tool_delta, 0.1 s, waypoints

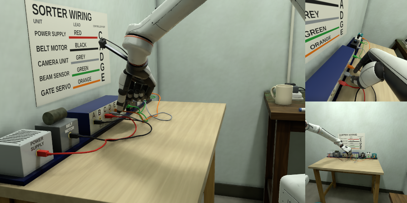R -114 227 1016, -38 92 11, 30 1 96, 2, tips 21 49 177, 22 83 178, 9 62 106, -14 57 94, -30 55 85. Base. Camera 303, -1 20 98, 100 3 0

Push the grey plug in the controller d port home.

R499500505499499500501t500500500i500501500m500500500r500500500l500500500 B500501500
